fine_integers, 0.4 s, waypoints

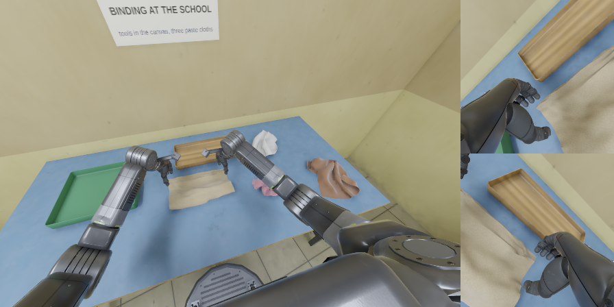R 535 -119 70, -18 0 -98, 98 12 -18, 59, tips 15 10 125, 21 84 126, 4 84 125, -13 84 122, -28 87 109. L 544 133 71, -18 0 -98, -98 11 18, 58, tips 15 -11 125, 21 -84 126, 4 -84 125, -13 -82 122, -28 -87 109. Base. Camera 72 -22 663, 66 -19 -73, -27 -96 0
53454,-11898,6967,-19840,-22499,1887,5904,1518,1008,12451,2123,8414,12555,377,8410,12529,-1296,8366,12222,-2812,8735,10947,54426,13328,7107,20005,-22344,-1832,5825,1494,-1072,12485,2107,-8401,12565,393,-8394,12533,-1280,-8236,12224,-2777,-8726,10943,0,0,0

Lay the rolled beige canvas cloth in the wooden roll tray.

46030,-11159,6850,-21157,-23415,-95,8792,1518,-492,12451,2123,9814,12555,377,9810,12529,-1296,9866,12122,-2812,9935,10547,45555,12526,7000,21500,-23003,83,8726,1494,428,12485,2107,-9802,12565,393,-9794,12533,-1280,-9936,12124,-2777,-9826,10544,-5,0,0
